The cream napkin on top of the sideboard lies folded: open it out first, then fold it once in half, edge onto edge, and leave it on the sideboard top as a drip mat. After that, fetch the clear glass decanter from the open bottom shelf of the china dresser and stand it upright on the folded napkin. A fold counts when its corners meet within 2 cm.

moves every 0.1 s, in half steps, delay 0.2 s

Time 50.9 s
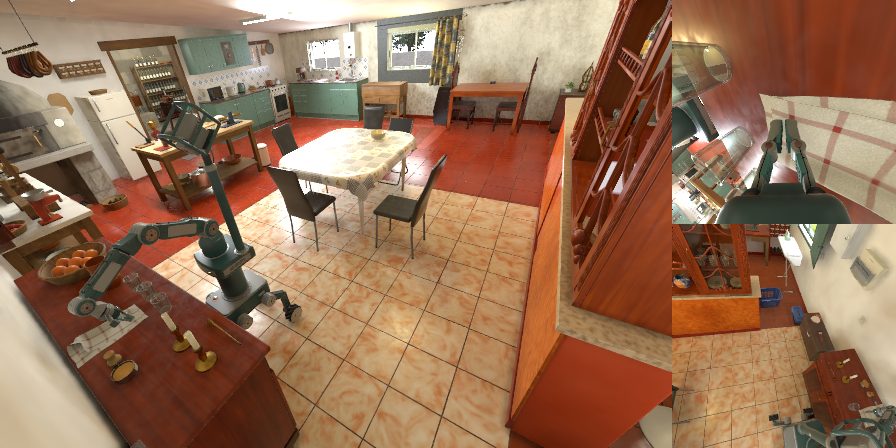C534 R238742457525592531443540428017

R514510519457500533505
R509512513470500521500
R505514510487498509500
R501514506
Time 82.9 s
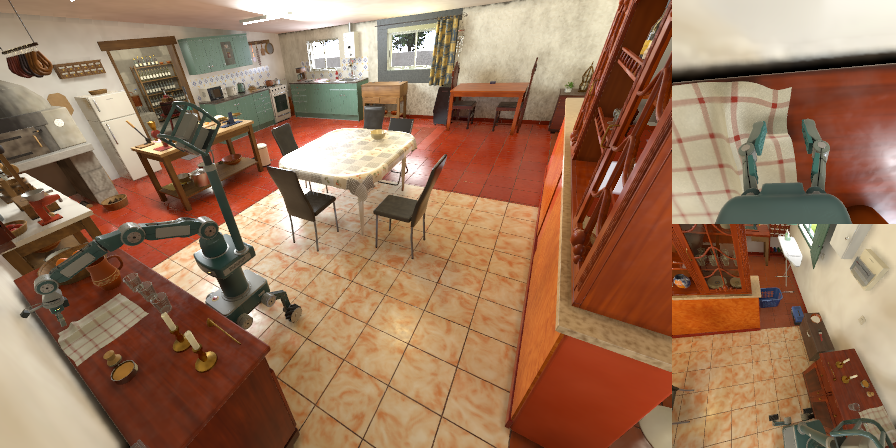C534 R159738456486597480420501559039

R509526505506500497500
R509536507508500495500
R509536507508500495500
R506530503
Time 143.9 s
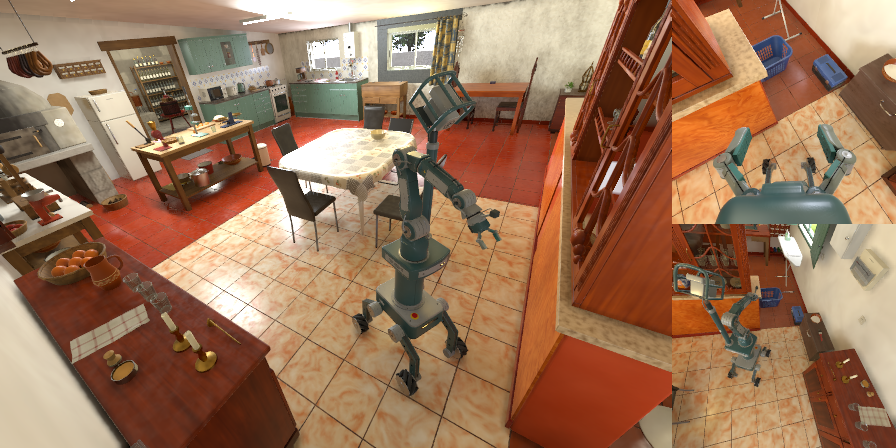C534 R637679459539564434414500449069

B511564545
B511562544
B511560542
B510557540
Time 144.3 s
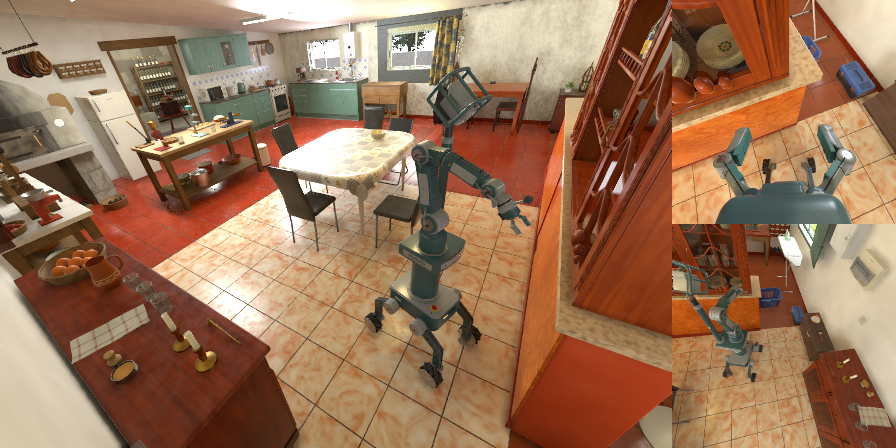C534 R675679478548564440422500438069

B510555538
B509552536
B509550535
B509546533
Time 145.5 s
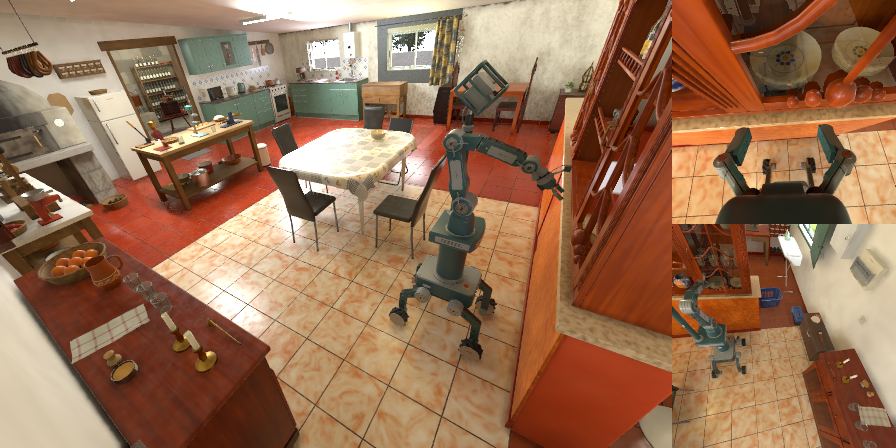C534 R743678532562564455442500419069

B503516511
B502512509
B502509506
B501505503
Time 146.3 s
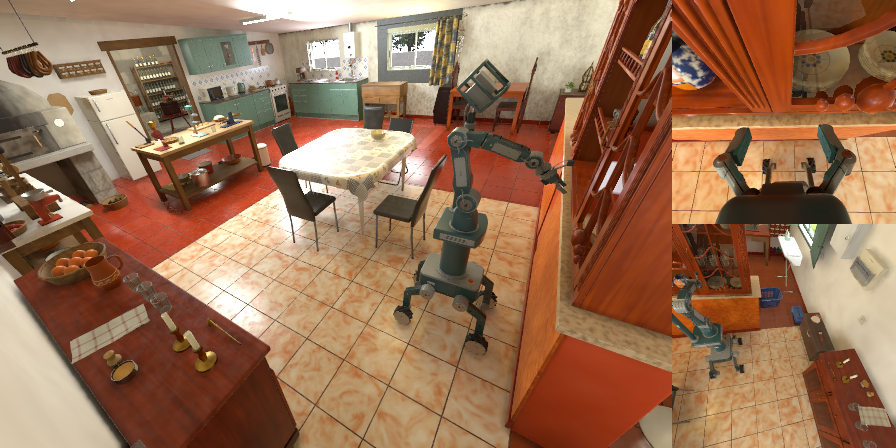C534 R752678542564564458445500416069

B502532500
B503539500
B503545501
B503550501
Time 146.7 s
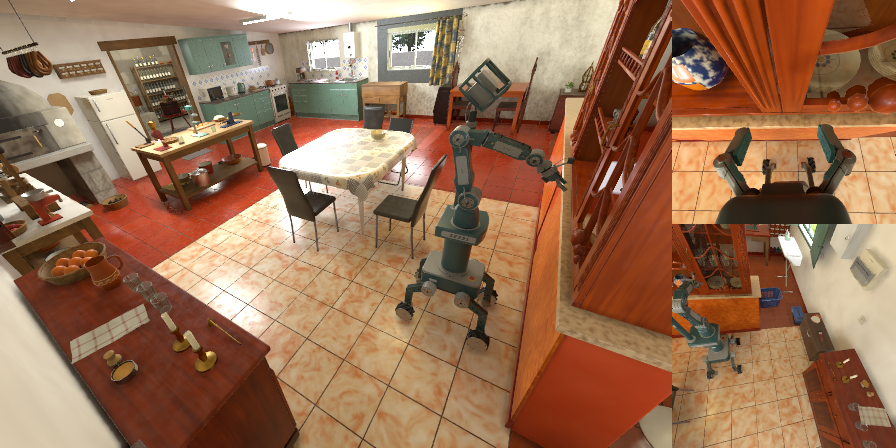C534 R760678552564564458445501416069

B504556500
B504561500
B504565501
B504568501
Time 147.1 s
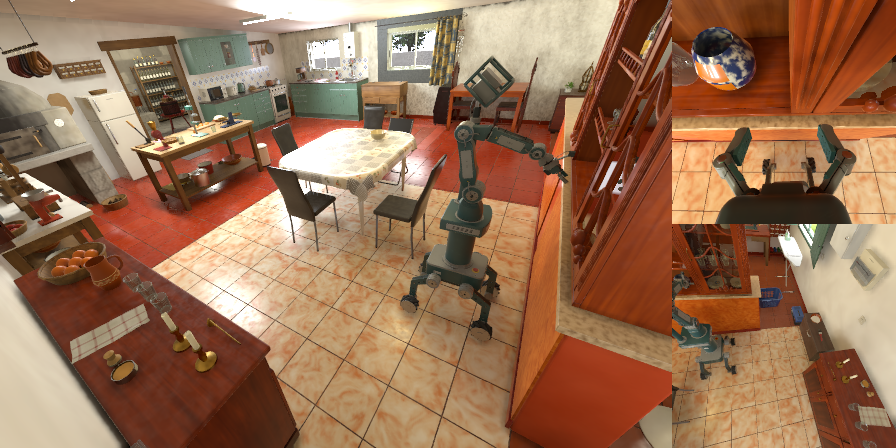C534 R774678571564564458445500416069

B505569500
B505570500
B505570501
B505569501
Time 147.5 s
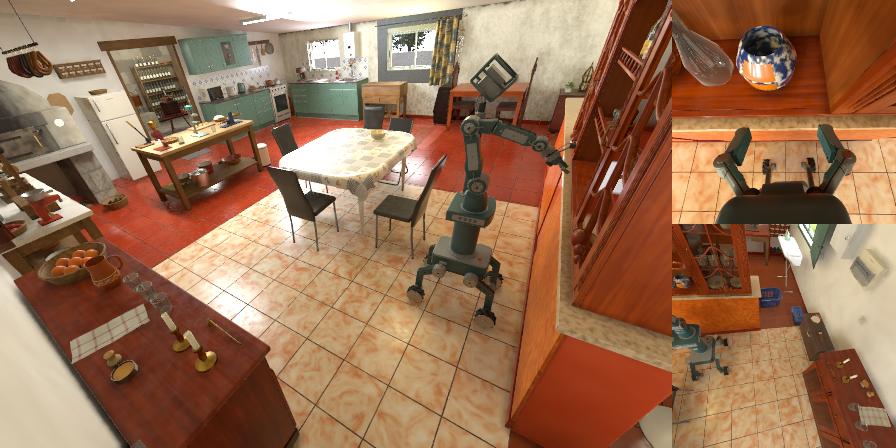C534 R792678596564564458445500416069

B504567500
B504565500
B504561501
B504556501
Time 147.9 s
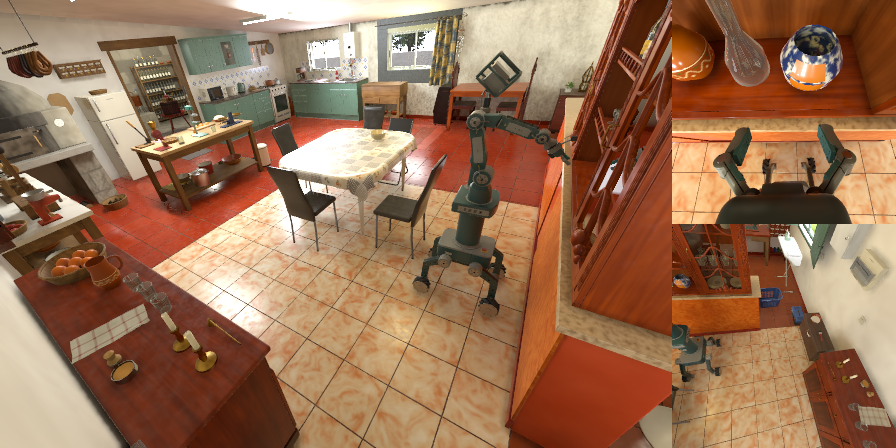C534 R810678620564564458446500416069

B503550500
B503544500
B503537500
B502529500
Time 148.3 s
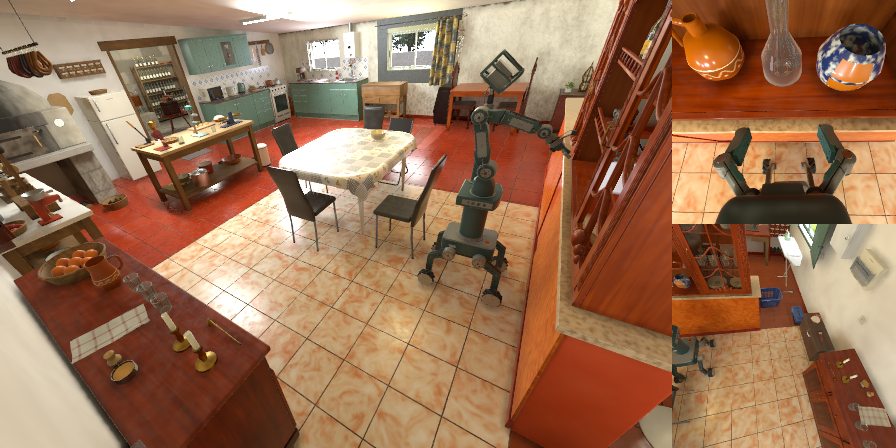C534 R824678639564564458446500416069

B501521500
B501513500
hold
hold
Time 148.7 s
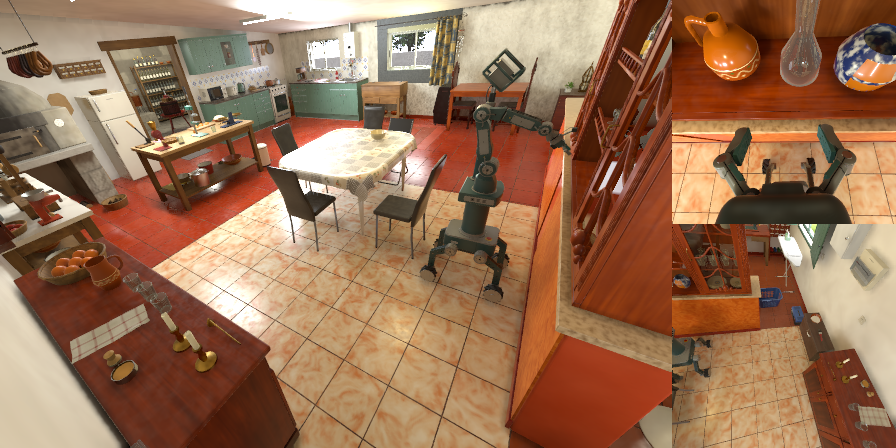C534 R829678646564564458446500416069

hold
R503498492498500496500 B500501500
R513500487493502491500
R524504475488502485500
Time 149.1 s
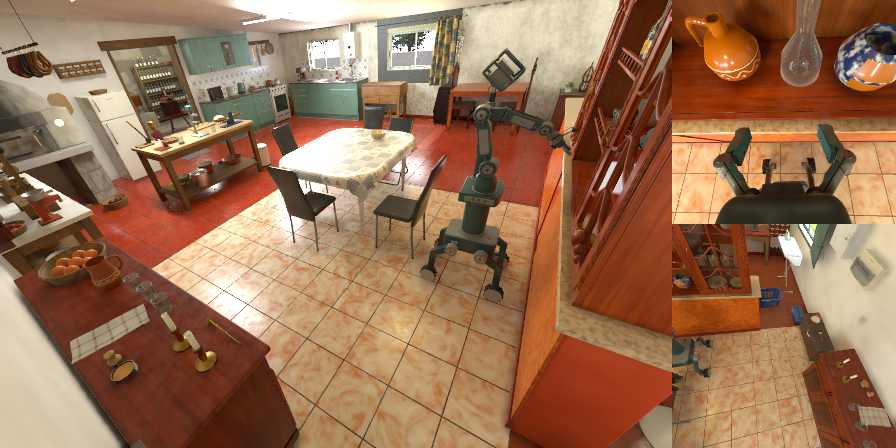C534 R830678645565563458446500416069

R529502467486502479500
R523502472488502483500
R512500483493502489500
R507498485495502492500
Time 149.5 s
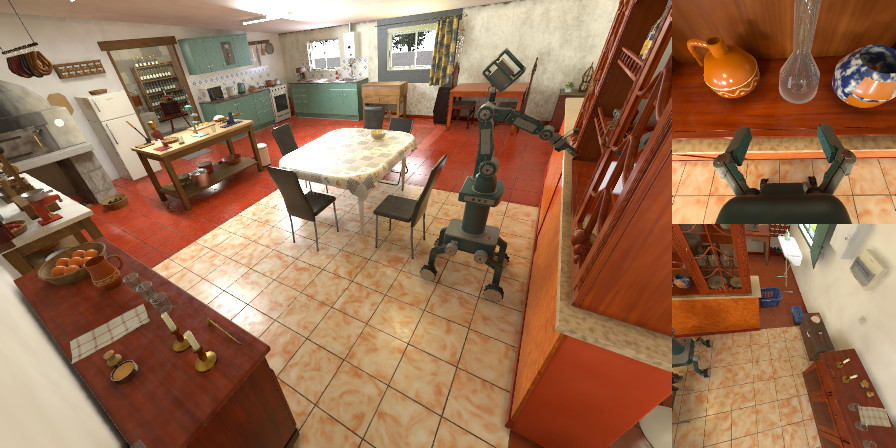C534 R835680640571551452444500417069

R504498483493504493500
R507500485493502493500
R509500491495500492500
R509498491497498492500
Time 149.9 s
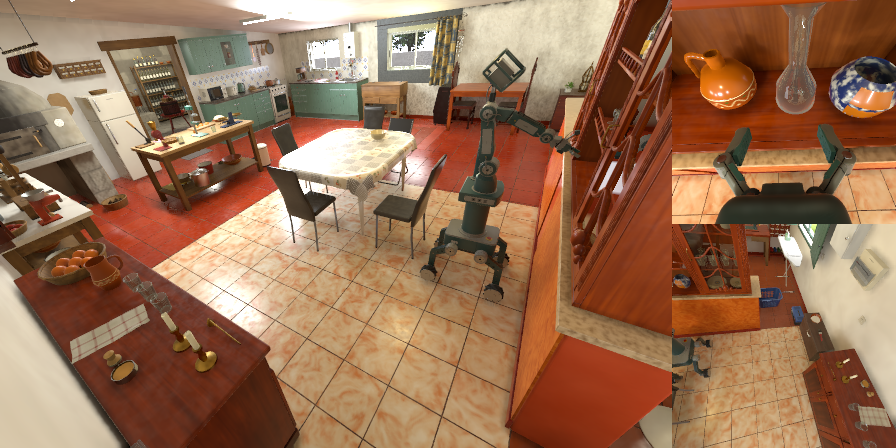C534 R837680637573546449443499418069

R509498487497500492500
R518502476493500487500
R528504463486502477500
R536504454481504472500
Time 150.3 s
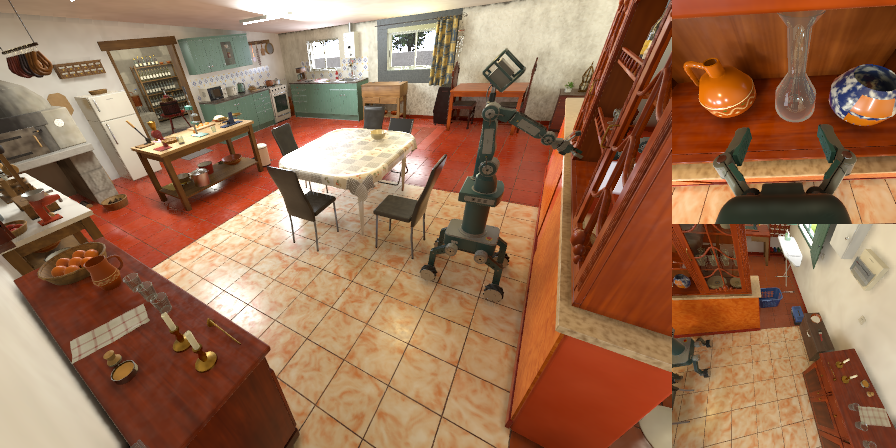C534 R840680634576538447443500418069

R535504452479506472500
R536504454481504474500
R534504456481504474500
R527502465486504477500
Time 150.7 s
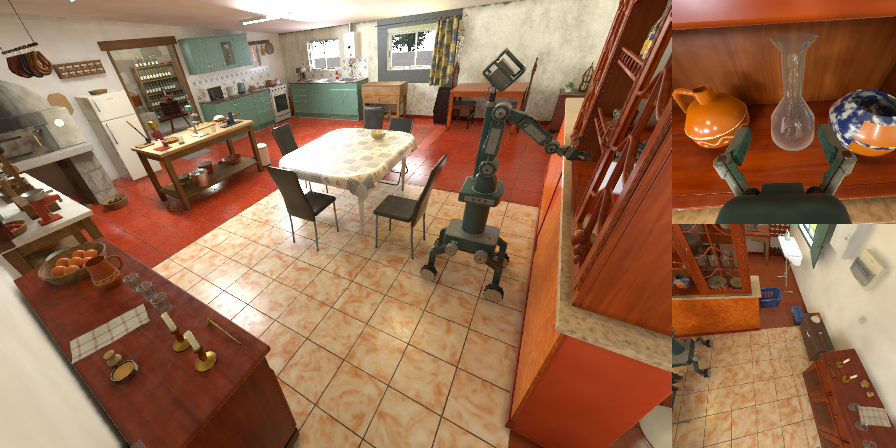C534 R848682624579514441440499420069

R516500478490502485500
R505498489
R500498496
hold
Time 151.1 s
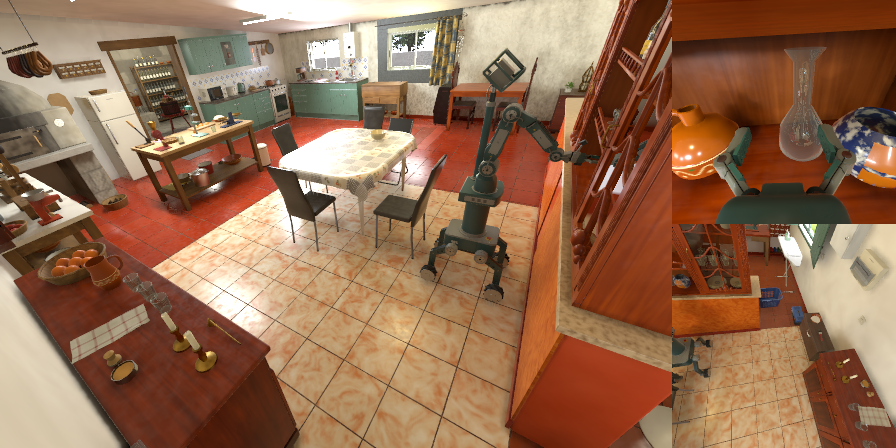C534 R853683619579501439439500421069

hold
R506498483500502498500
R514498462500504498500
R522502443500506500500
R529502433500506500500
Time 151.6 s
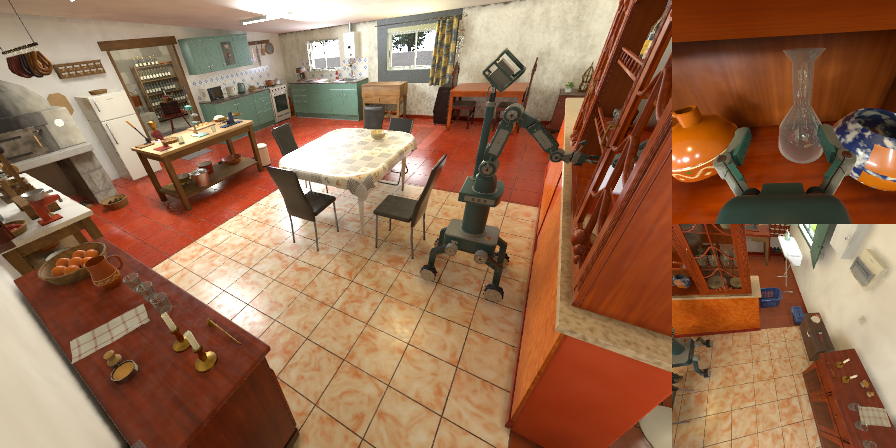C534 R854683616578500438438501422069

R533502430500506500500
R536498436
R541498448500502500500
R544496457
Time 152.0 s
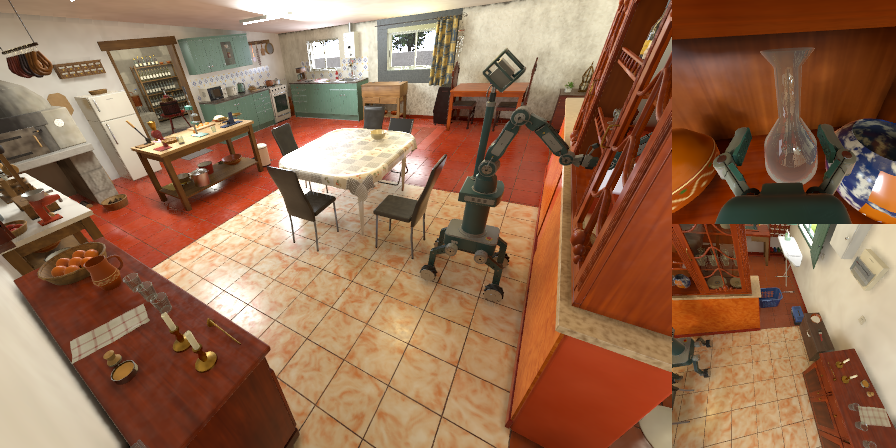C534 R861684602576500435435500424069

R541496464
R535496468
R528496475
R520496484
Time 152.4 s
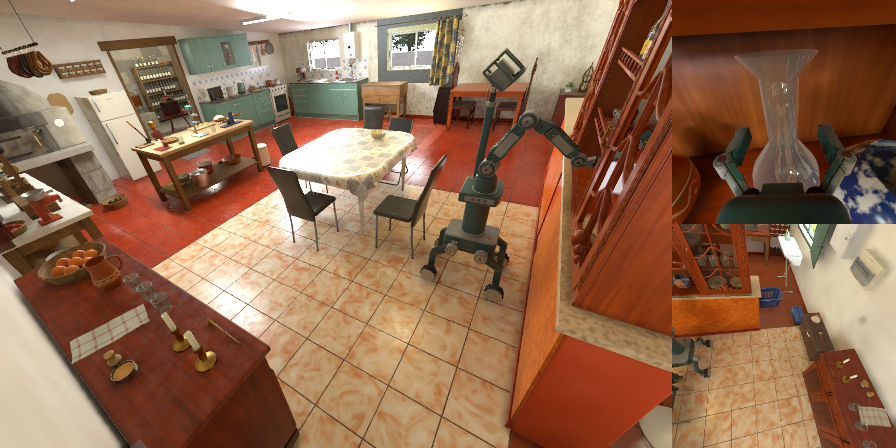C534 R870684592575500434434500425069

R509496491
hold
hold
R498496502500500500460
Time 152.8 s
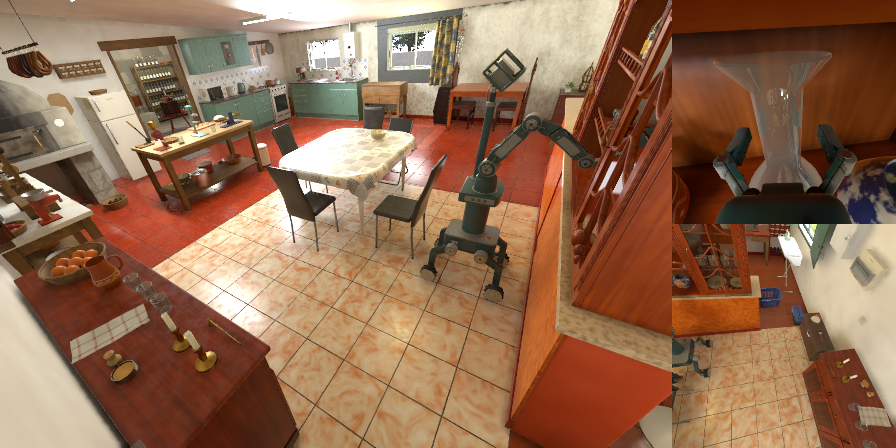C534 R874684589575500434434500425069

R498496502500500500460
R498496500500500500460
R498498500500500500460
R498498500500500500460
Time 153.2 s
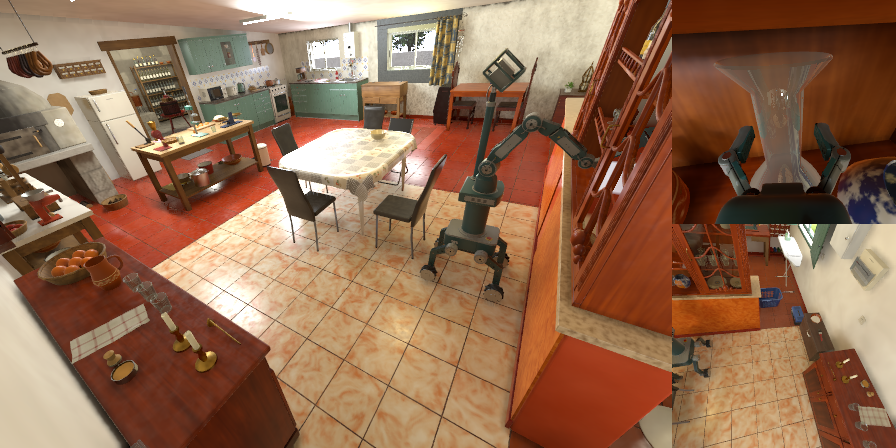C534 R874684589576500434434500424049

R496498500500500500490
R496498498500500500490
R498496498500500500490
R498492498
R498486500
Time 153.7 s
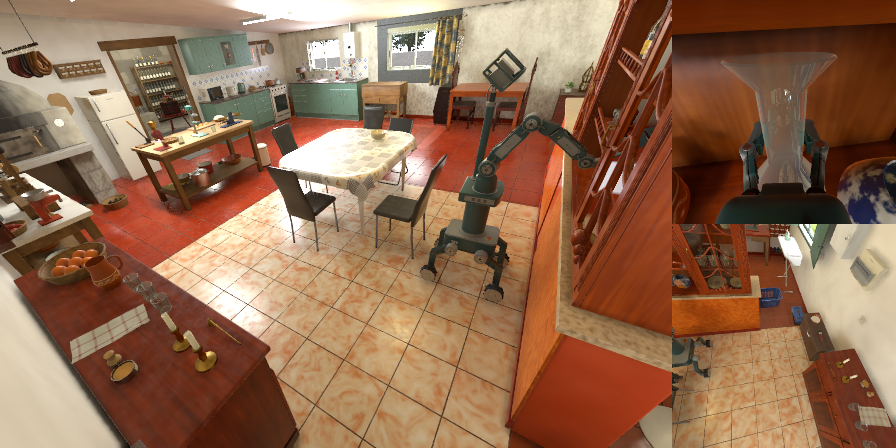C534 R874684589576500434434500424037

R498480500
R498478500
R496484500
R496488500
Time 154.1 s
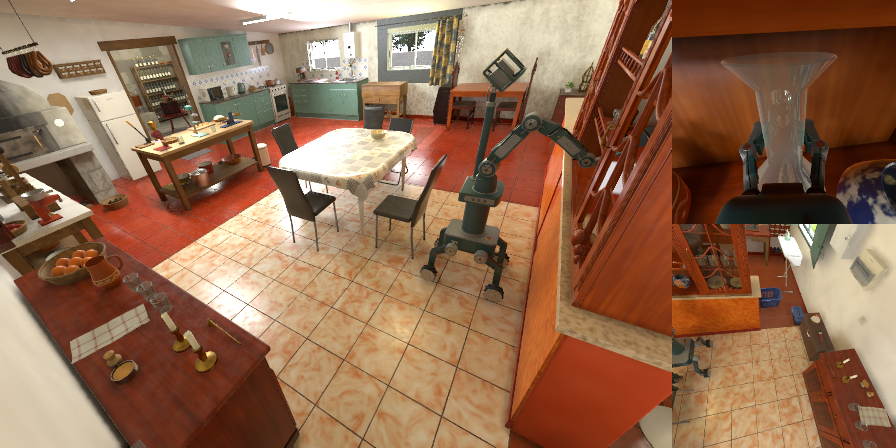C534 R874682589576501434434500424037

hold
hold
hold
R495494507
R489494513
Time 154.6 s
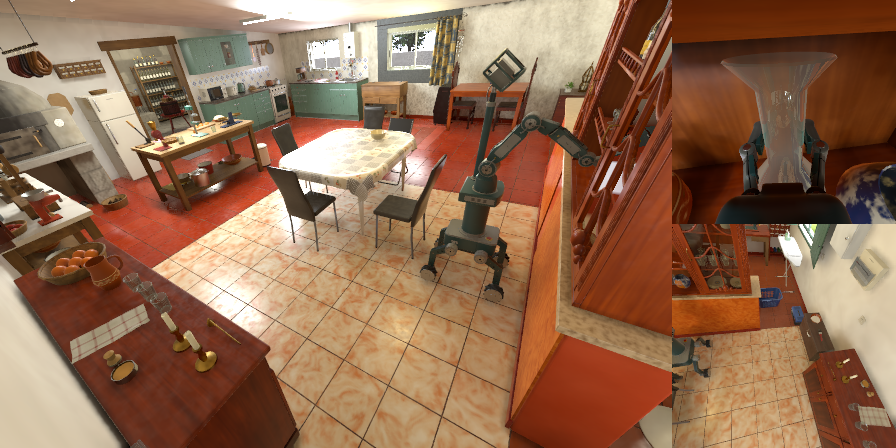C534 R874681589576500434434500424037

R482494524
R475494535
R466494546
R463496550
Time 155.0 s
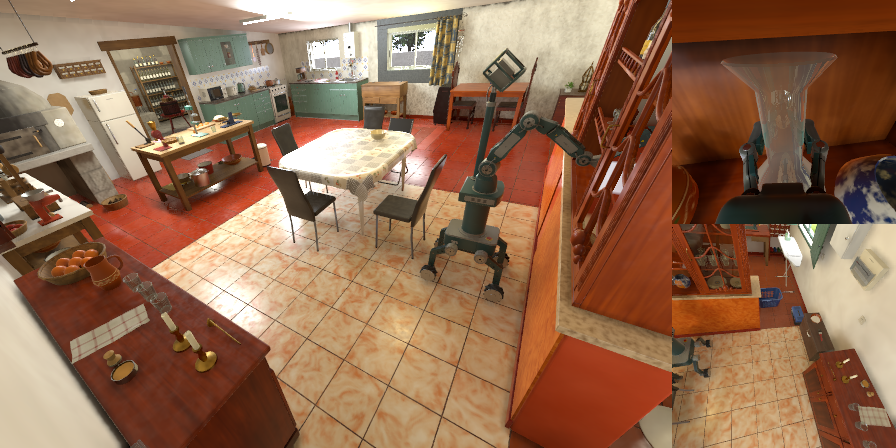C534 R871681594576500434434500424037

R459496554
R453494555
R445494556
R441496554
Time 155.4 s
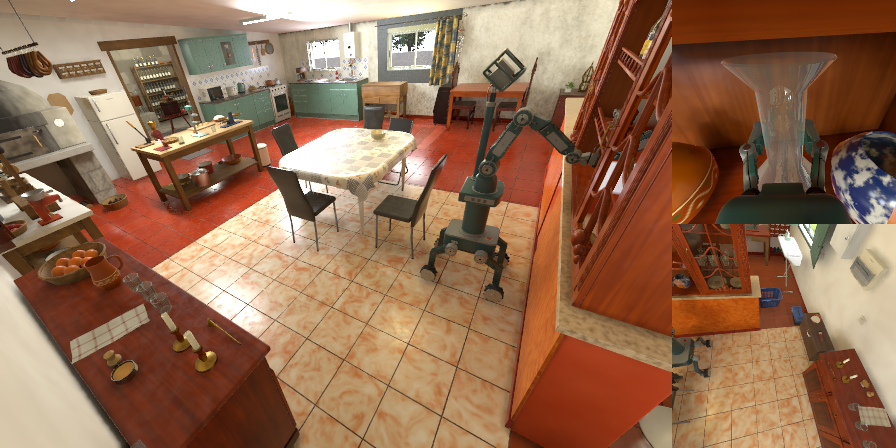C534 R862681605575501434434500425037

R437496555
R435496553
R431496549
R428494543
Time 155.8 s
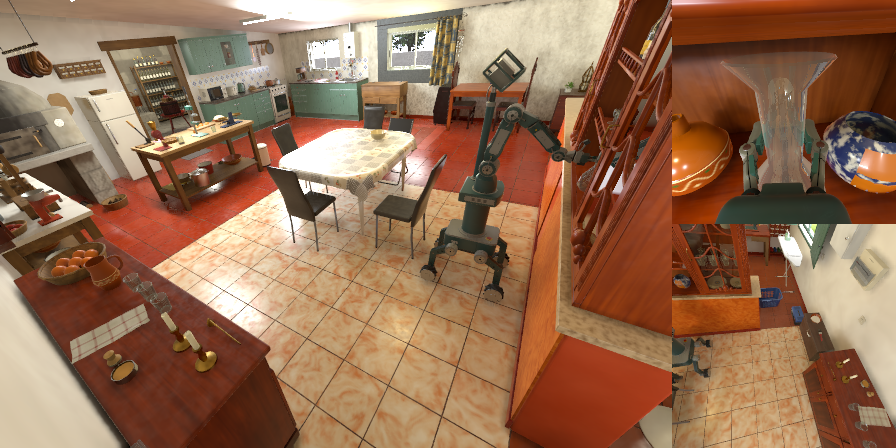C534 R850681617575501434434500425037

R427490534500502498500
R426484522500506498500
R424472506500510500500
R423460492498512500500
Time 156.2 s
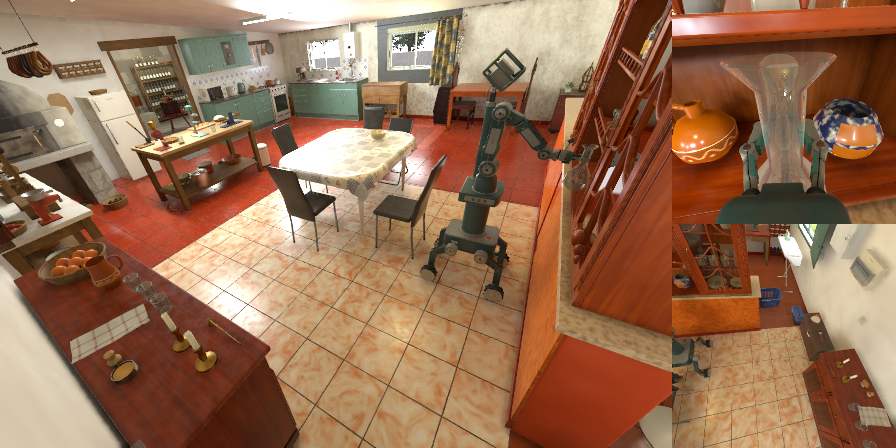C534 R836680625575500434434500425037

R423452478498514498500
R425450469500518498500
R432452469500518498500
R443456474500514498500
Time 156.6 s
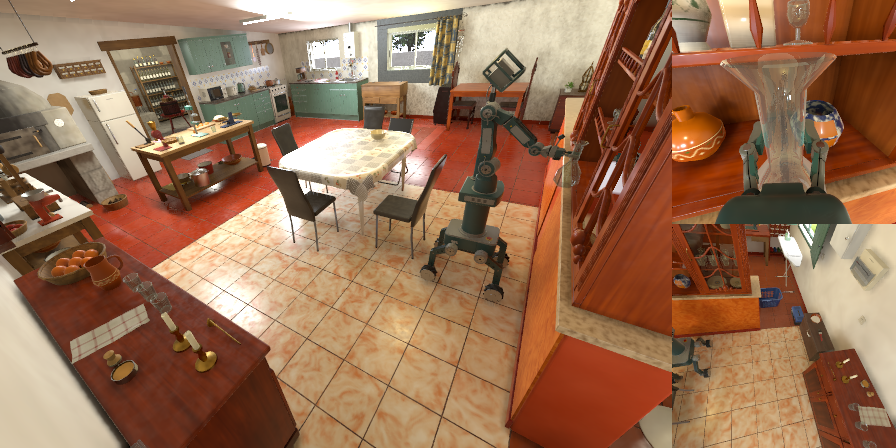C534 R818672622567500426426500433037

R458468482500510500500
R473478489500508500500
R487488493
R496492496
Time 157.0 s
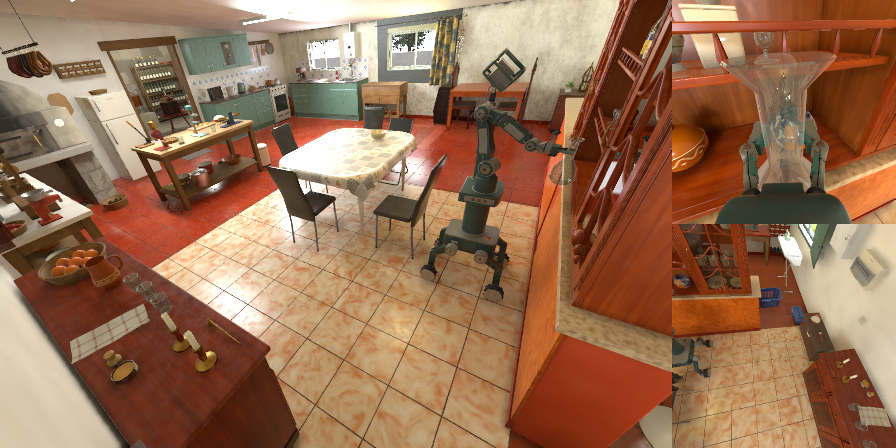C534 R809665618561500421421500439037

hold
hold
hold
B500496500
B500489499
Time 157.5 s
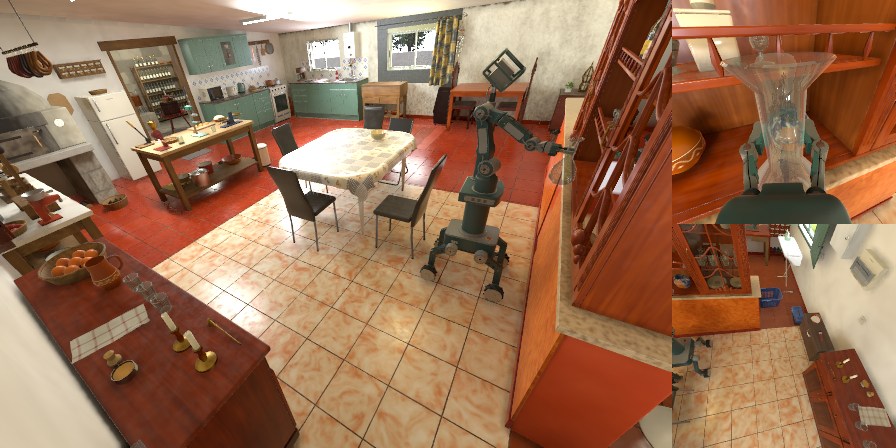C534 R809665618560500420420500440037

B499480499
B499472499
B498464499
B498458498
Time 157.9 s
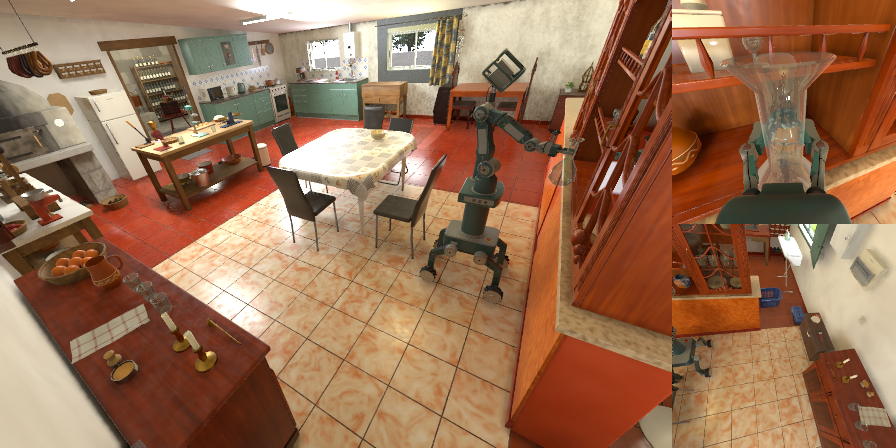C534 R805665612560500420420500440037

B498452497
B498447497
B497441497
B497437497
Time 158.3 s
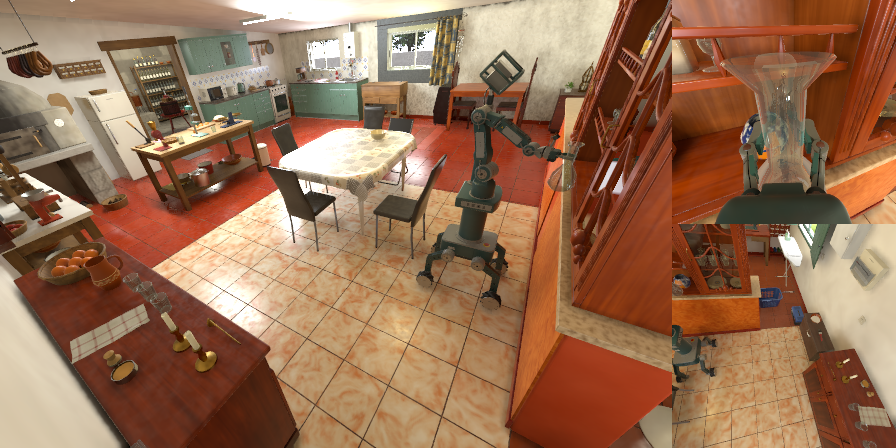C534 R792665594560500420420500440037

B497434497
B497432497
B497429497
B497428497
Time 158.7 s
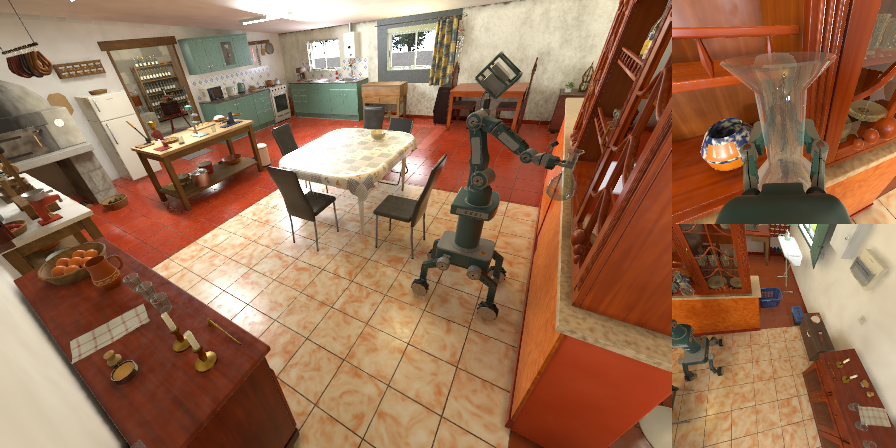C534 R777665574559500419419500441037

B497429497
B497430496
B497432496
B497435497
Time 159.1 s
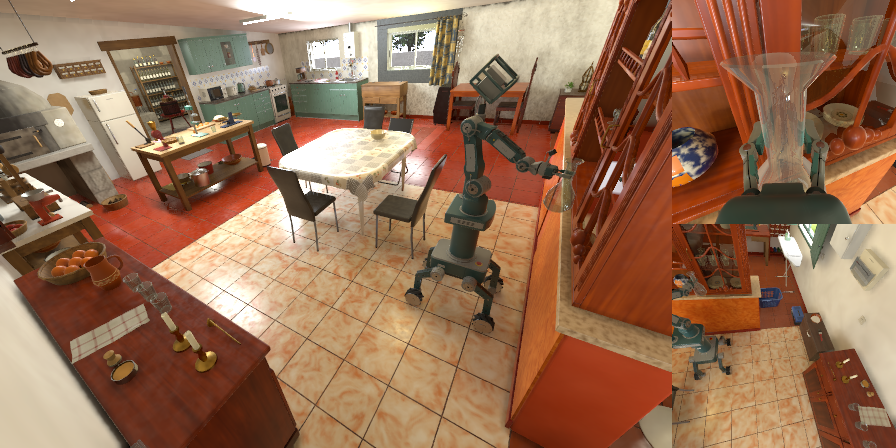C534 R755665545558500419419500442037

B497439497
B497444497
R500496502 B497449498
B498454498
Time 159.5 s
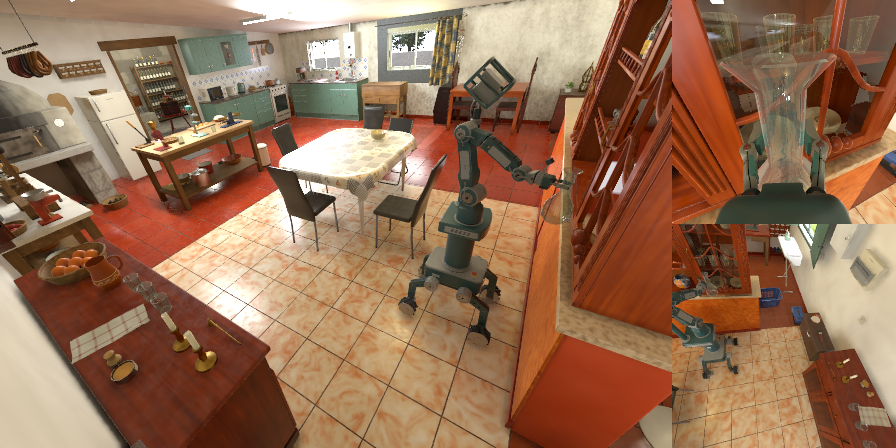C534 R738665523557500418418500443037

B499461498
B499469499
B499476499
B499484499
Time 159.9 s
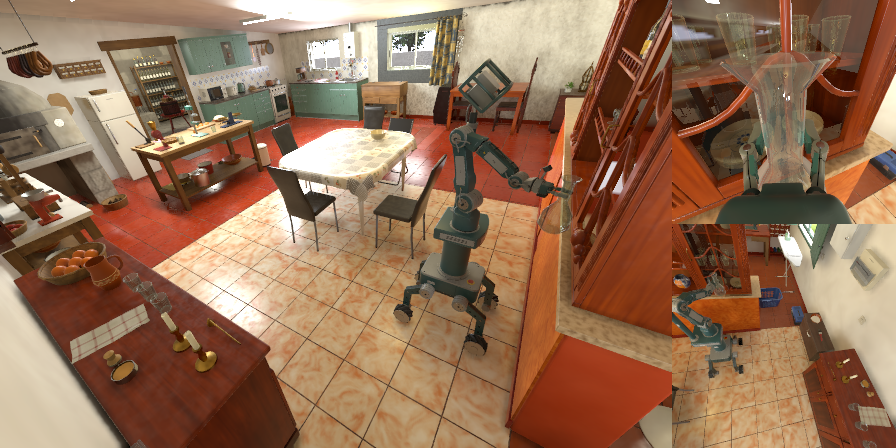C534 R726665508557500418418500443037

B500492499
B499497499
B499497498
B497493495
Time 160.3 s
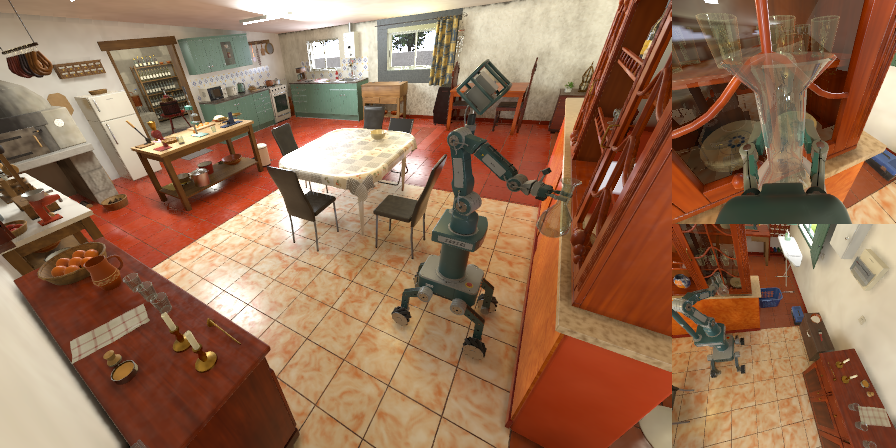C534 R724665505557500418418500443037

B496488492
B495483490
B494480488
B492477485
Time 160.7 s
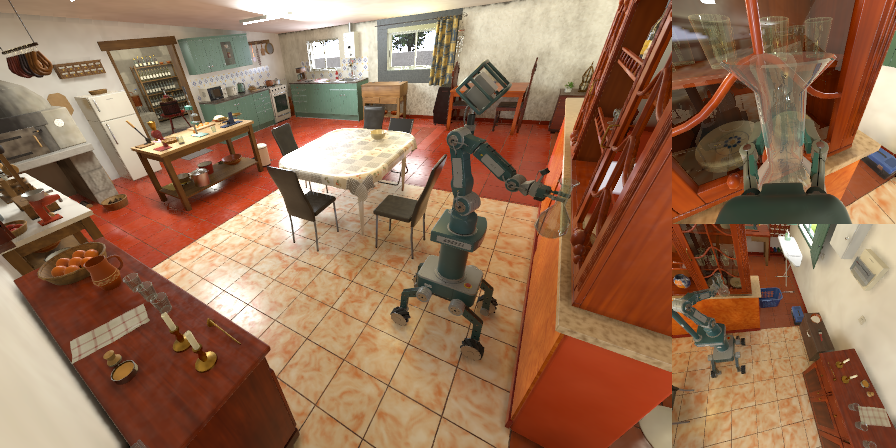C534 R718665502555500416416500445037

B490474482
B489470479
B488467477
B487464475
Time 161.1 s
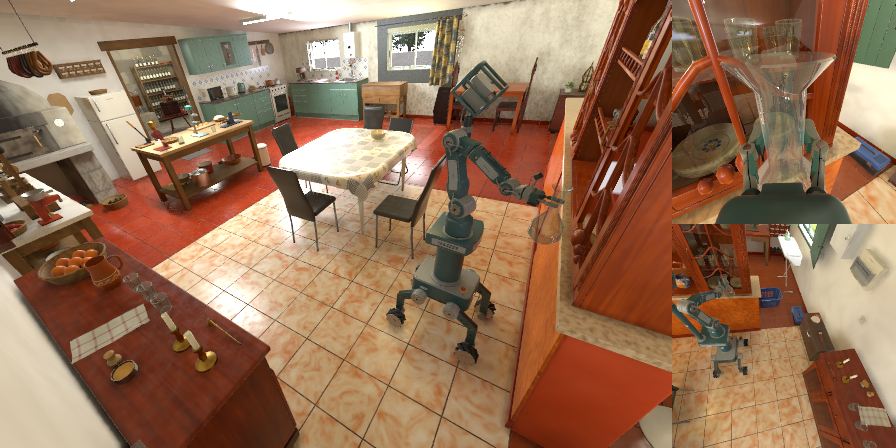C534 R706665493551500414414500449037

B486461473
B485457471
B483454469
B482451467
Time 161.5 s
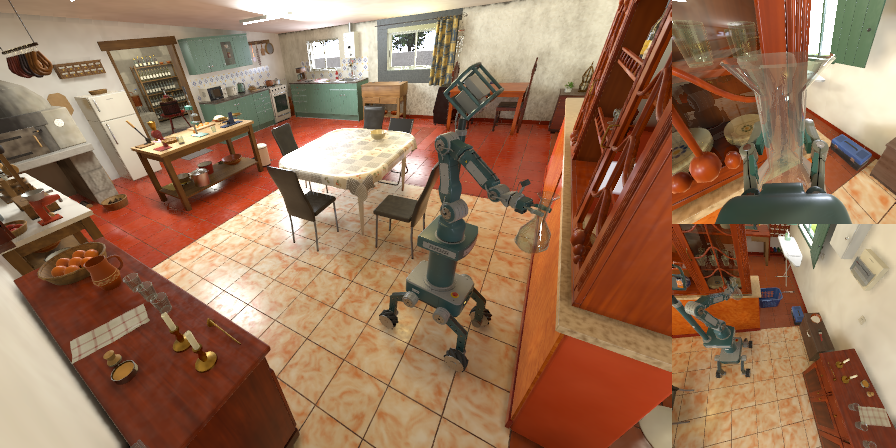C534 R680665478543500410410500457037

B481449465
B480446463
B478444462
B477442460
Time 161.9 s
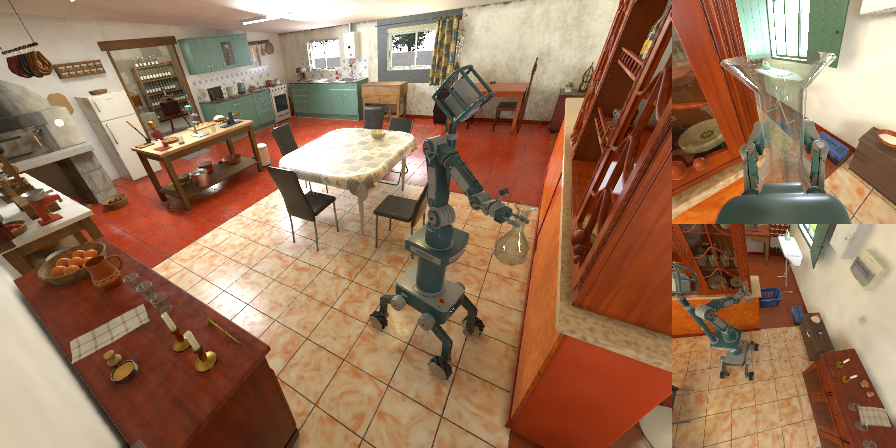C534 R652665465535500406406500465037

B477440458
B477437457
B476435456
B475434455
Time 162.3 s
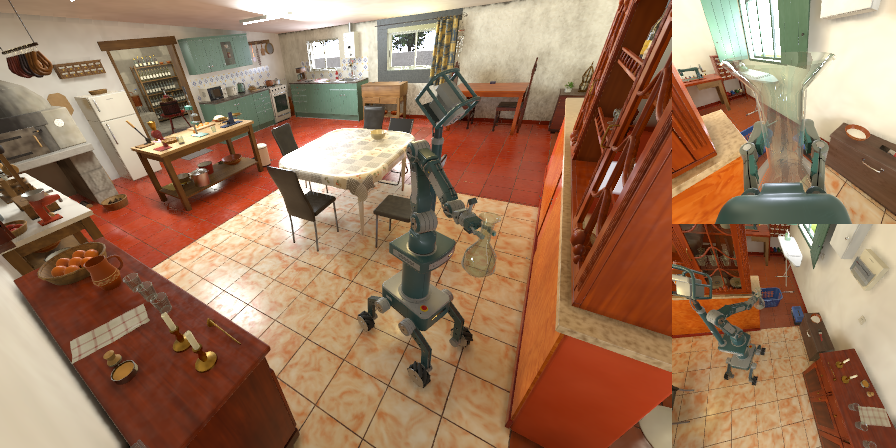C534 R608665451522500402402500478037

B474433454
B473432453
B473431452
B473430452
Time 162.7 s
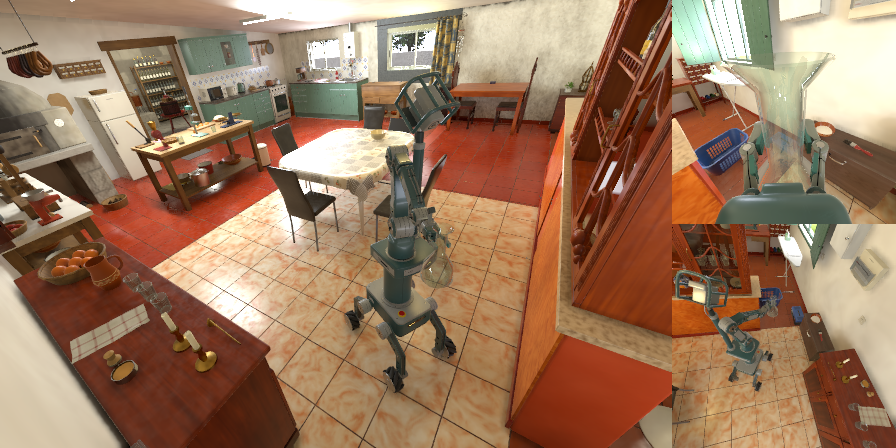C534 R568665444510500400400500490037

B473430452
B473429452
B472429451
B472429451
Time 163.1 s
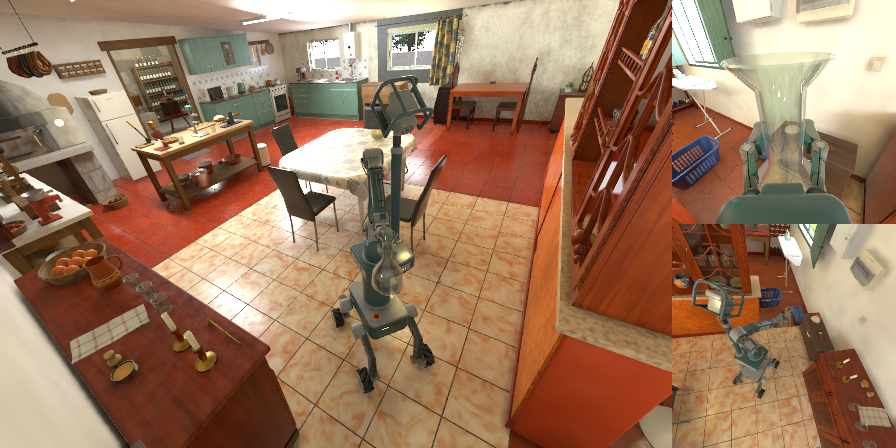C534 R513665442493500400400500507037

B473429451
B473430451
B473430452
B473431453
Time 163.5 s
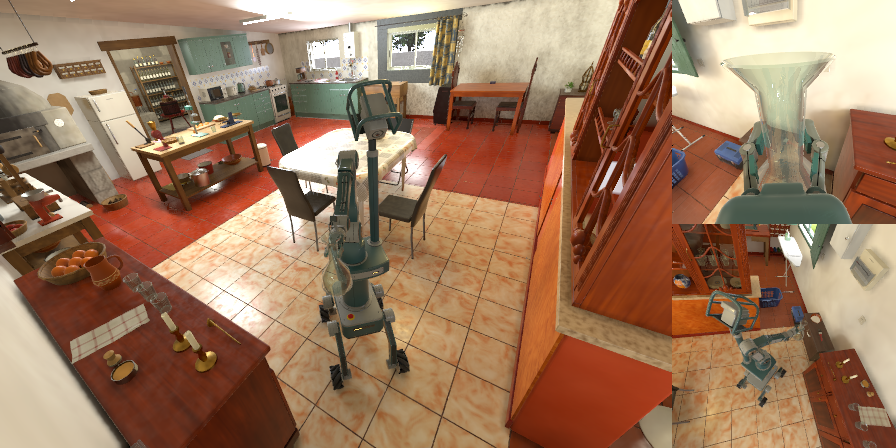C534 R464665447479500402402500521037

B474432454
B475434454
B475435455
B475436456
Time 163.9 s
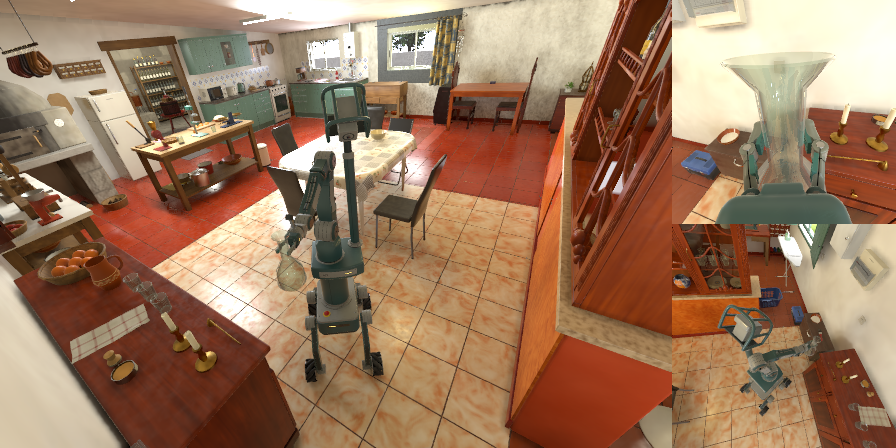C534 R418665460465500406406500535037

B476437457
B477439458
B478442460
B479444462
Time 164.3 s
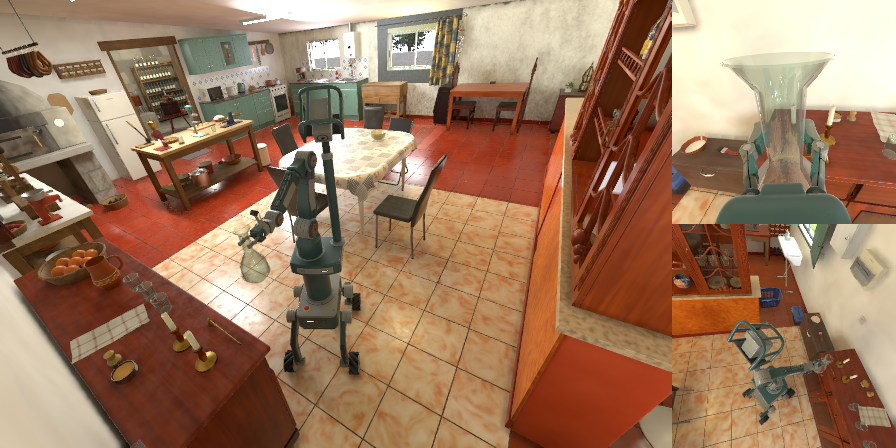C534 R378665477453500412412500547037

B480447463
B481449465
B482452467
B483455469
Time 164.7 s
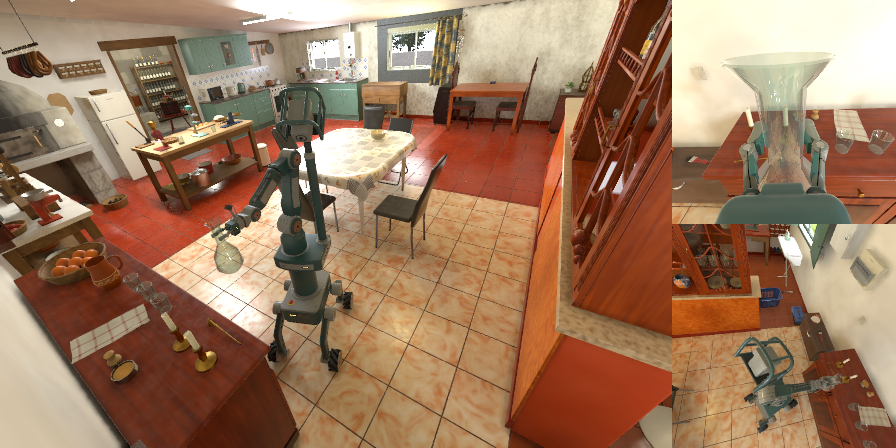C534 R345665496443500418418500557037

B485458471
B486460473
B487464476
B488467478
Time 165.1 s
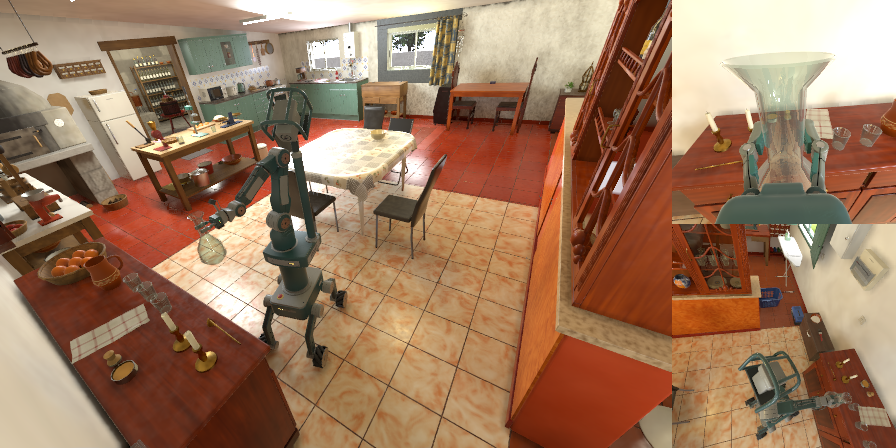C534 R321665513436500423423500564037

B490471480
B491474482
B492478485
B493482487
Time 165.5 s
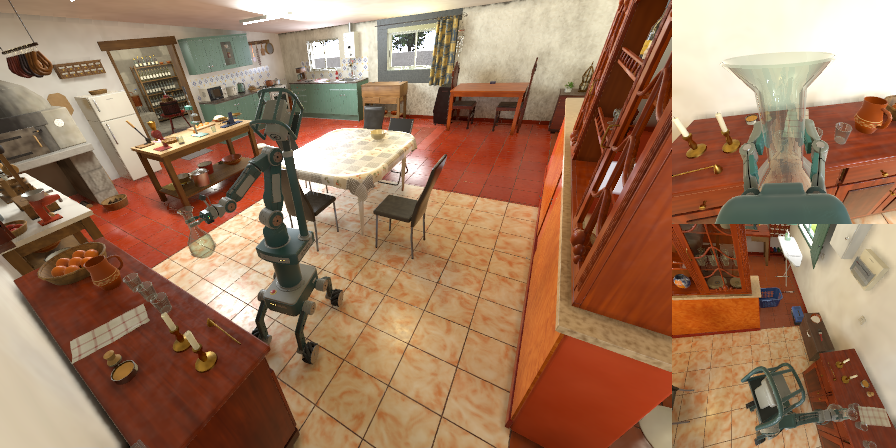C534 R305665526432500427427500568037

B495485490
B496489493
B498493495
B499496497
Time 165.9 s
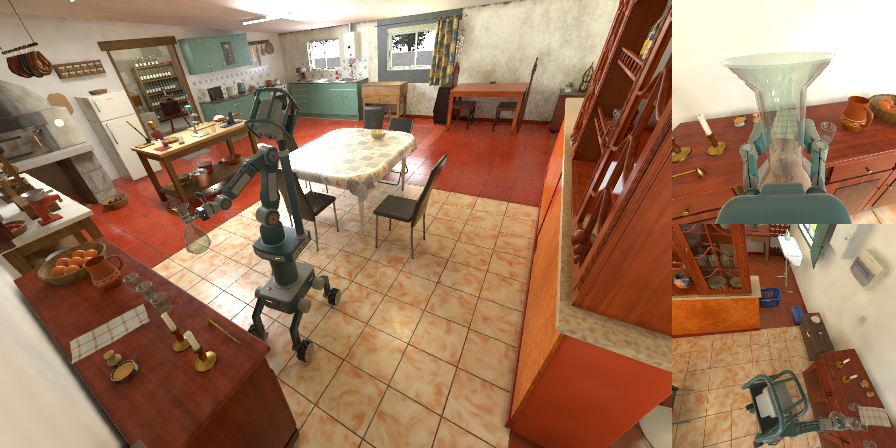C534 R298665533430500429429500570037

B503496499
B511491500
B521483501
B530474501
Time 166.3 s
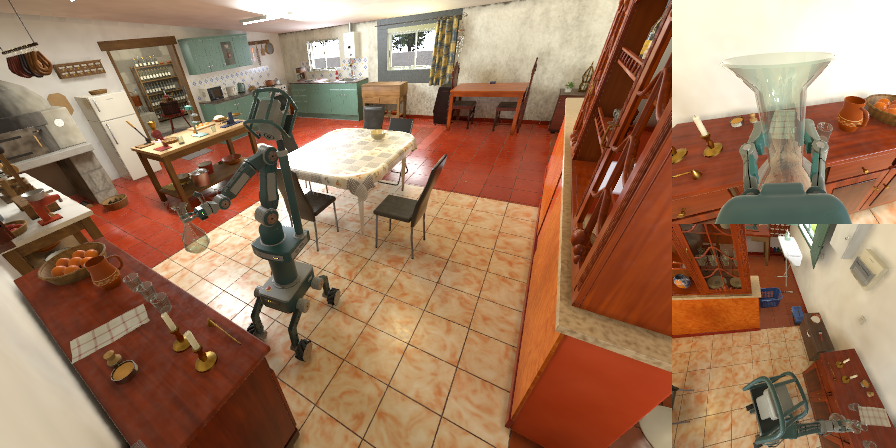C534 R295665534429500430430500571037

B538467500
B544462500
B547460500
B548459500
